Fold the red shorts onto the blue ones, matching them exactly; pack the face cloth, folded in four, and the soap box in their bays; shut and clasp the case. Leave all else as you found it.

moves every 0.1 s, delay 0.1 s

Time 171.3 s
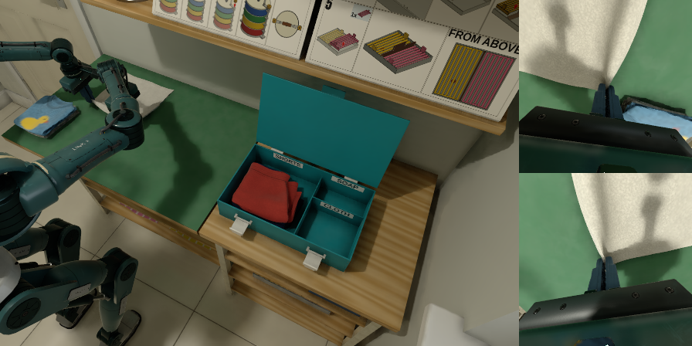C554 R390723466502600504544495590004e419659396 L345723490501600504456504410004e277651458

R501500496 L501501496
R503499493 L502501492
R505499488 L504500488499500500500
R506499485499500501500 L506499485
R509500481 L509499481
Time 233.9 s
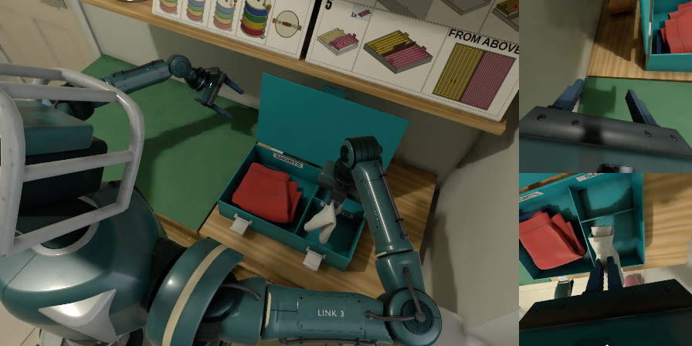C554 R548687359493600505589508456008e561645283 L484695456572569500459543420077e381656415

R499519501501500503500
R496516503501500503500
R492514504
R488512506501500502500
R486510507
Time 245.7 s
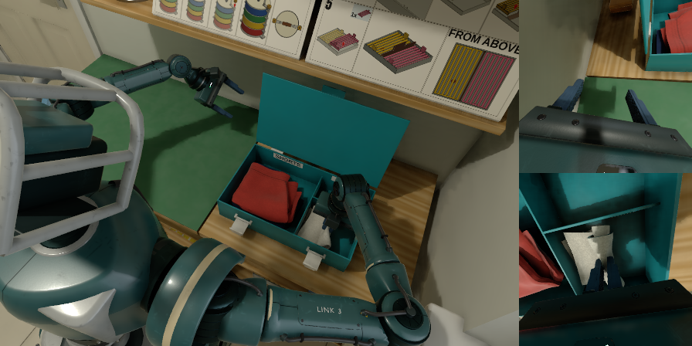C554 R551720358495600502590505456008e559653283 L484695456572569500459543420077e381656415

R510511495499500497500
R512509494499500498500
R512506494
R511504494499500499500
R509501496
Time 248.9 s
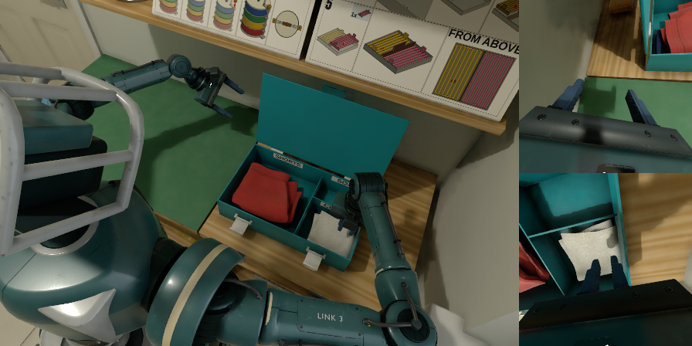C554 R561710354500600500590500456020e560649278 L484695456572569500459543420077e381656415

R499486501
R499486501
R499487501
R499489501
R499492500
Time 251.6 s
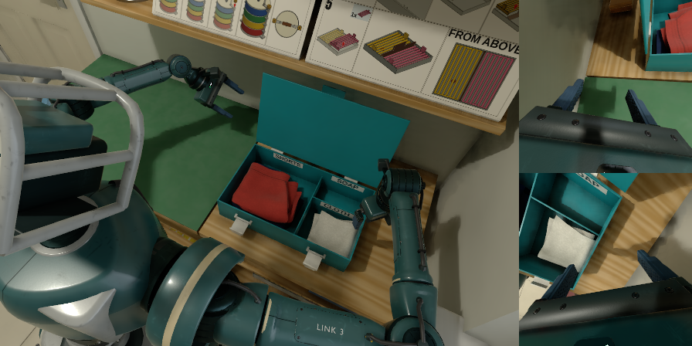C554 R580697355510598518593484532110e559645271 L484695456572569500459543420077e381656415

R510500505503485493500
R510500506503485493500
R511501506503485493500
R512501506503485493500
R512501505503485493500
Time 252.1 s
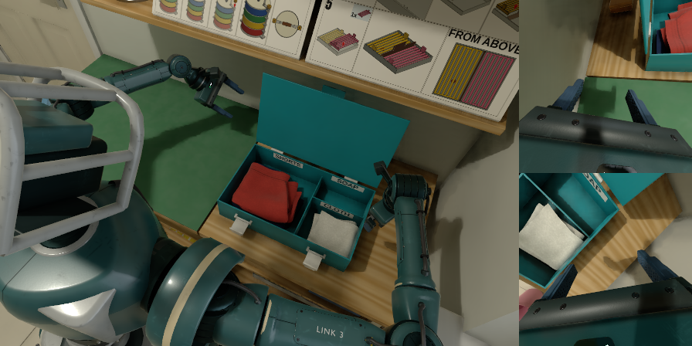C554 R586697358516595527578471555110e559645270 L484695456572569500459543420077e381656415

R511501506503485494500
R511502507503484494500e500497498
R511503508504484493500
R511502507504485493500
R509503506502487494500
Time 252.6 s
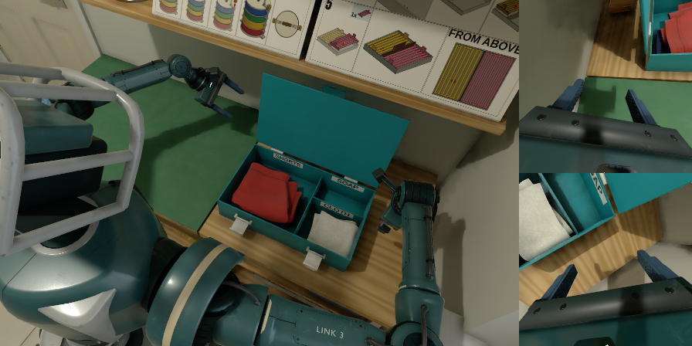C554 R592698362518591538555458572110e559645269 L484695456572569500459543420077e381656415

R508502506502489495500
R506502505502492496500
R504501503501494497500
hold
hold
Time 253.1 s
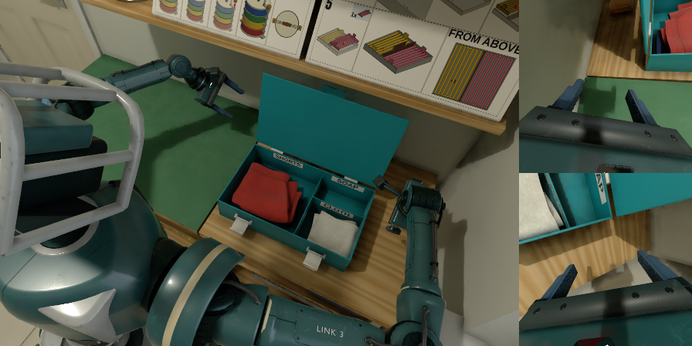C554 R595699364518588544539453579110e559645270 L484695456572569500459543420077e381656415

hold
hold
Re499505499
Re499510499
Re499512500
Re498512500
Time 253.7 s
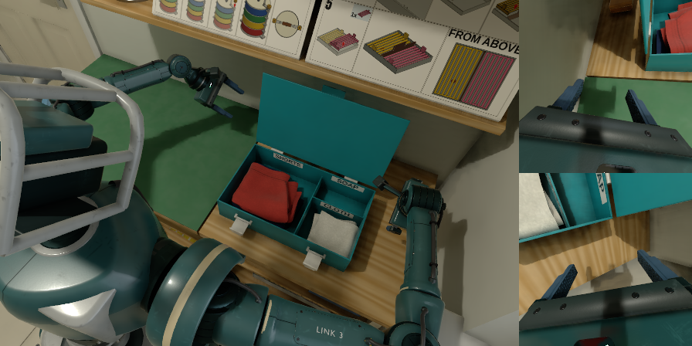C554 R595699364518588544539453579110e558649270 L484695456572569500459543420077e381657416

Re498512500
R500501500e498513501
Re498516501
Re497517502
Re496519503
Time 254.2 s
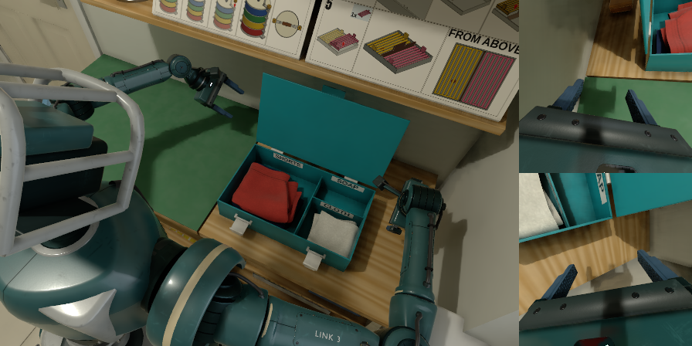C554 R595699364518588544539453579110e557656271 L484695456572569500459543420077e381657416

Re495521504
Re494523506
Re493525508
Re492527510
Re491529513
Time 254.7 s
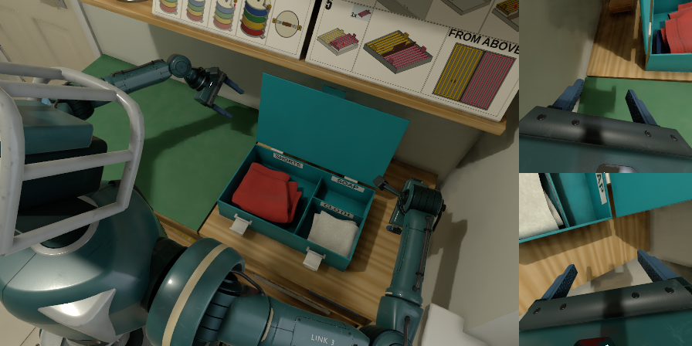C554 R595699364518588544539453579110e554669274 L484695456572569500459544420077e381656415

Re489529515
R500500500500500500500e488528518
Re488524517
hold
hold
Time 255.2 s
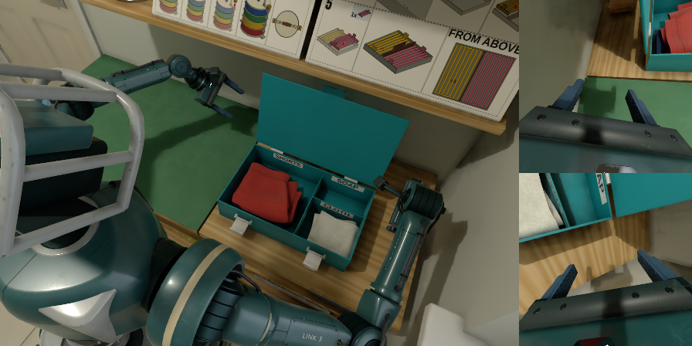C554 R595699364518588544539452579110e549680281 L484695456572569500459543420077e381656415

hold
R502501504
R504502508
R505503512501500500500
R507503514
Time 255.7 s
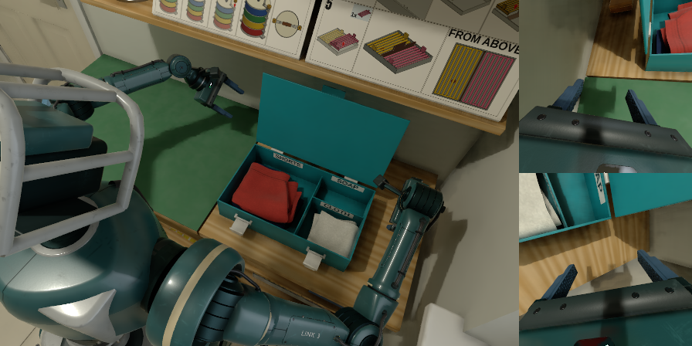C554 R596699366518588544539452579110e549680285 L484695456572569500459543420077e381656415

R509504518501500499500
R511505521501500499500
R511506522502500499500
R511507522
R511507521501500499500
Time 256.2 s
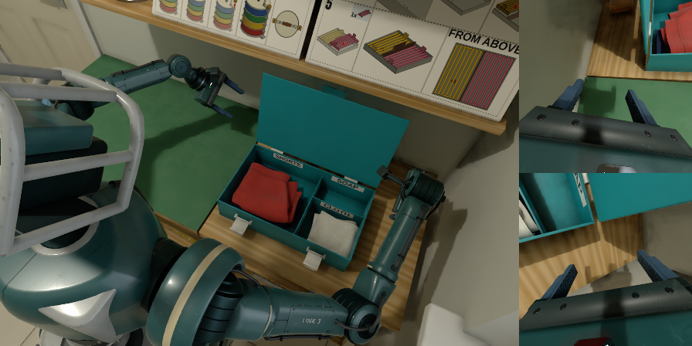C554 R601702376519587546539450578110e549679295 L484695456572569500459543420077e381656415

R511506521502500499500
R510507521
R511508521502499500500
R510507520
R508506516502500499500
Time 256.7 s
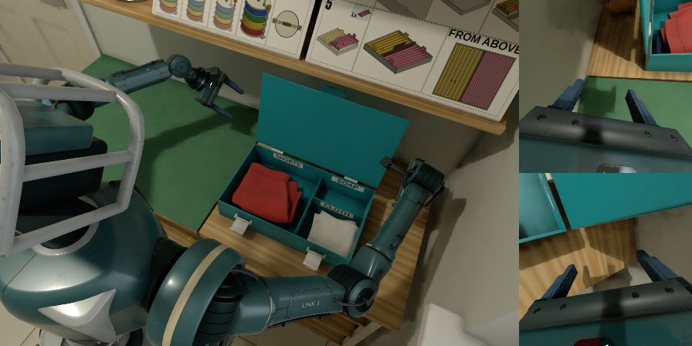C554 R607706388518585549538448577110e549676307 L484695456572569500459543420077e381656415

R506504512
R504503508
R503500504
hold
hold
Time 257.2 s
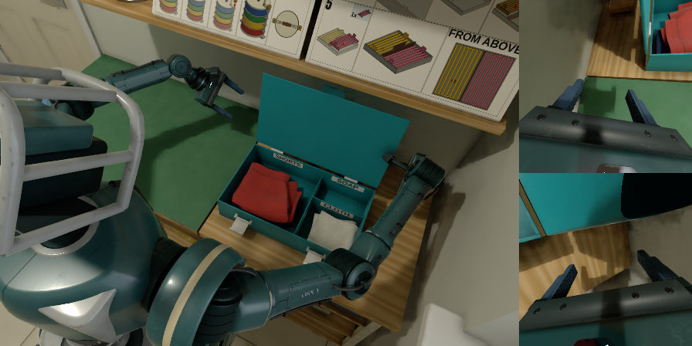C554 R609707393519585550537447576110e548674312 L484695456572569500459543420077e381656415

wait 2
R501500498 B500499501
R501500497 B500499503
R501500496500501500500 B499498505
R501500495 B499497506
R502500492500502500500 B499496508
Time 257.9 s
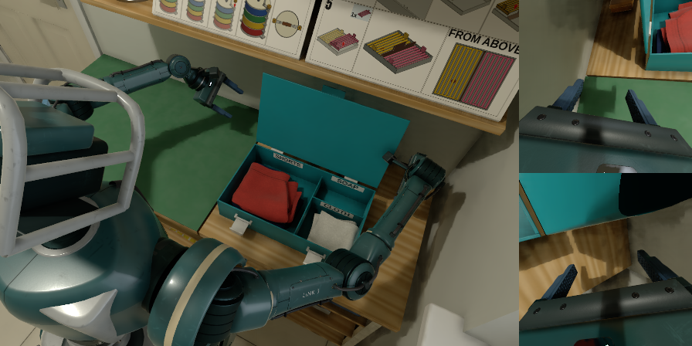C554 R609707393519585550537447576110e549675311 L483695456572569501460543419077e380656414

R503501491 B499495509
R502500491500502500500 B498494511
R503500489500503500500 B498494512
R503500487500503500500 B498493514
R504500487500503500500 B498492515
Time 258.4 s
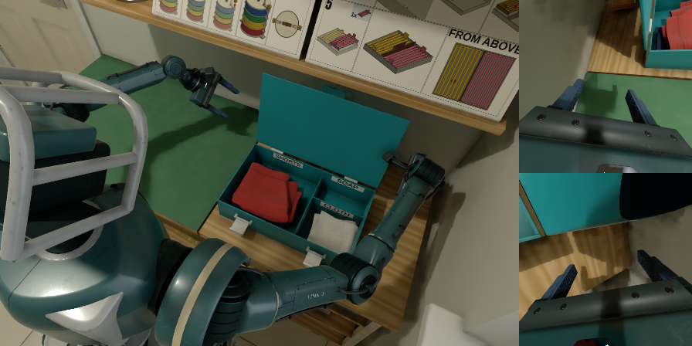C554 R609707392519584550537447576110e552677309 L479695456572569504463544418077e378656410

R503501486500503501500 B497492516
R504500484500503501500 B497491517
R504500483500504500500 B497491518
R504500483500504500500 B497490519
R504500482500504500500 B497489520
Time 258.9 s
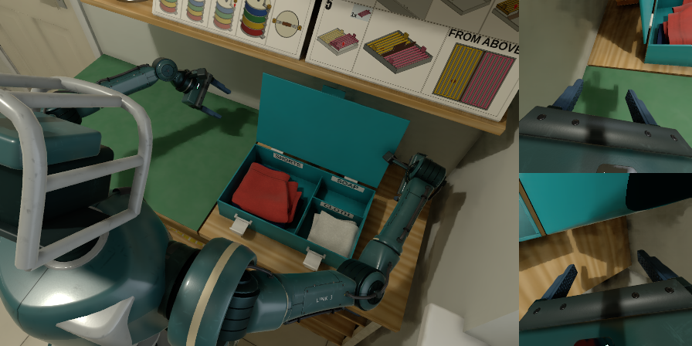C554 R609708392519585550538447576110e556679306 L473695456572569508468543416077e374656403

R504500481500504500500 B497489522
R505501480500504500500 B497489523
R505500480500504500500e500505484 B497488523
R505500479500505500500 B497487523
R506501479500505500500 B497487524
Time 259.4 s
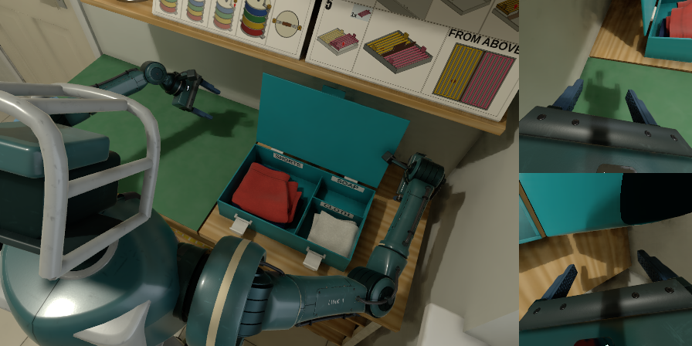C554 R609707393519584550537446576110e561681303 L465695455571569514475544413077e371656394

R506500478500505500500 B496488525
R505499478500505500500 B496488525
R505500478500505500500 B496487525
R505501478500505500500 B497487525
R505501478500505500500 B496487525
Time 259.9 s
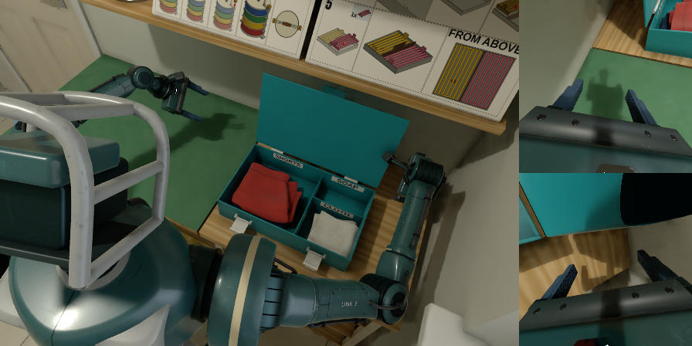C554 R609708393519584550537446576110e568682300 L456695453569569521483543412077e368656384

R505500478500505500500 B496487525
R506500477499505500500 B496487525
R506500478499504501500 B497487525
R505500479500504501500 B497487525
R505500479500505500500 B497488524
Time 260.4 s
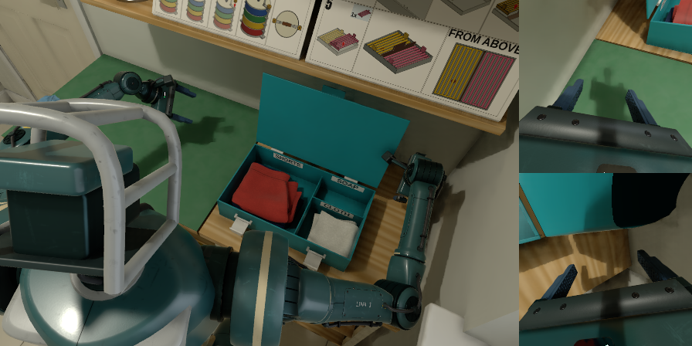C554 R609707393518585550537447576110e574682298 L447695451567569527491543410077e366656374

R505500479500505500500 B496488523
R505500480500504500500 B496488523
R505501480500504500500 B497488522
R504501481499504500500 B497489521
R504500483499504500500 B497490520
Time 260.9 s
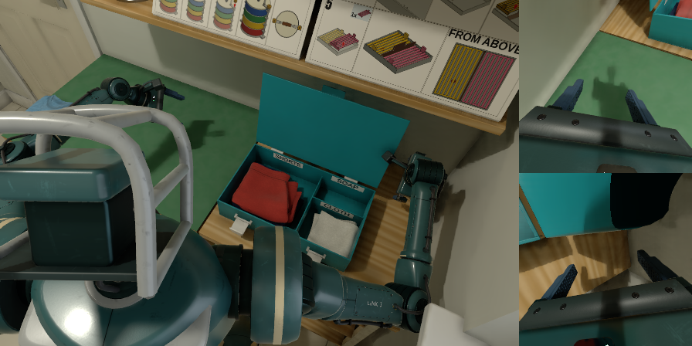C554 R609708393518584551537446576110e578684297 L439695448565569533499544410077e365656364

R504500483500504500500 B497490520
R504500484500504500500 B497491518
R504501485500504500500 B498491517
R504500486500503500500 B498492516
R503500487500503500500 B498492515
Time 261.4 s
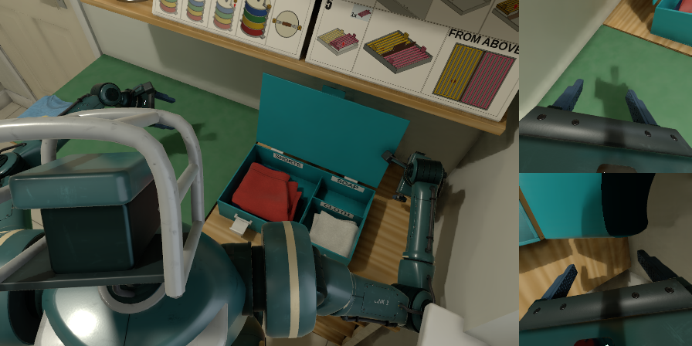C554 R609708394519584550537447576110e580685297 L434695445562569537505544410077e365656358

R503500489 B498493513
R502500490500502500500 B498494512
R502501491500502500500 B498495511
R502500492500502500500 B498495509
R502500493 B499496507
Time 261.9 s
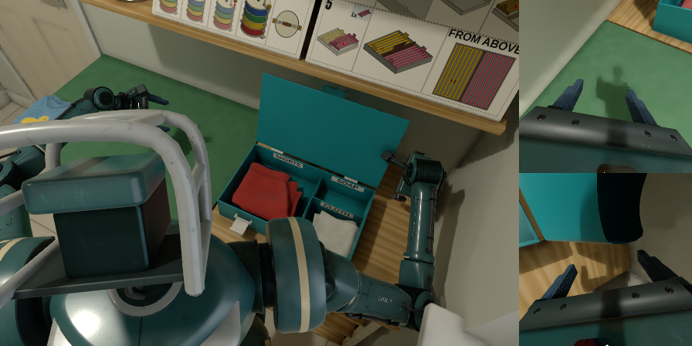C554 R608708394518584551537446576110e582687298 L429695442560569540509543410077e365656351

R502500495499501500500 B499497506
R501500497 B500498505
R500499498500501500500
hold
hold
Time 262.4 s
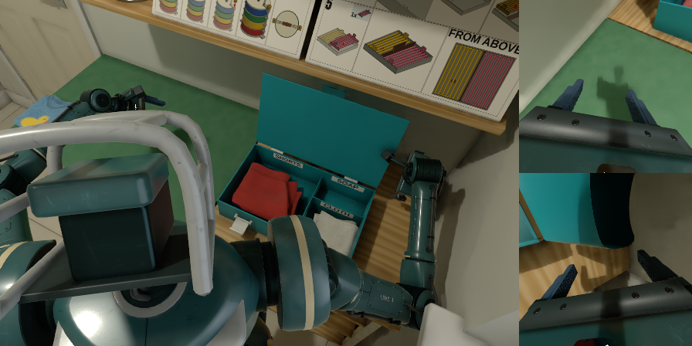C554 R608707394518585550537447576110e583688298 L428695442560569541511543411077e365656350

hold
R501501502499500501500
R503502505497500503500
R505502507495499505500
R505502509494499506500
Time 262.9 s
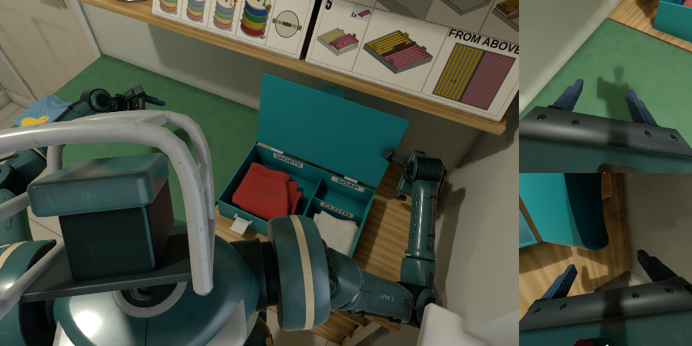C554 R609708395516586548538450578110e584685302 L428695442560569541511543411077e365656350

R504504510492499507500
R504506511491498509500
R504506509491498510500
R502505507492499510500
R497504507495499511500
